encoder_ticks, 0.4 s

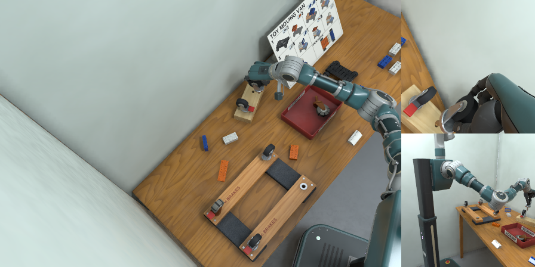R joints 24 56 -6 86 48 -58 -10, 605 -481 214, 19 -24 -95, 98 13 16, 31, tips 18 16 124, 14 79 125, 6 46 63, -10 43 56, -22 41 51. Torso joints 759. Base. Camera 358 271 1413, 28 -34 -90, -91 -38 -14
2316,2681,1975,3024,2593,1389,1934,31,18,16,124,14,79,125,6,46,63,-10,43,56,-22,41,51,759,0,0,2048

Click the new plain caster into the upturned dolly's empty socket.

2155,2756,2059,3161,2797,1412,1791,16,18,56,111,20,40,112,6,46,63,-10,43,56,-21,41,52,759,0,0,2048
